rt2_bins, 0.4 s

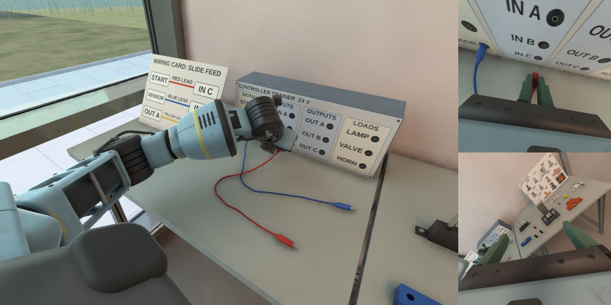R 191 -402 412, 91 4 -42, -15 -89 -42, 110. L 692 339 41, 66 10 -75, 16 -99 1, 11. Base. Head 45 36. Camera 193 62 424, 57 57 -59, 70 -71 0

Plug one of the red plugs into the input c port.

0 128 128 128 128 128 128 0 141 130 129 127 127 130 255 128 128 128 128 128
